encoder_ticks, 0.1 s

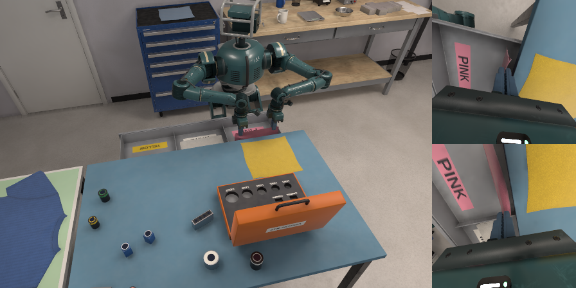R joints 101 35 -103 111 -84 80 -15, 412 -113 827, 0 1 -100, 100 -3 0, 2. L joints 88 30 -88 107 89 -91 -14, 415 75 828, 0 -1 -100, 100 -3 0, 2. Torso joints 262. Base. Camera 1533 -485 1857, -71 15 -69, 23 97 -3
3194,2451,876,3307,1092,2961,1880,2,3051,2386,1045,3266,3056,1013,1884,2,262,0,0,2048

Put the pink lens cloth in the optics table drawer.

3183,2455,866,3331,1071,2950,1903,1,3037,2392,1036,3289,3039,1022,1902,0,263,0,0,2048
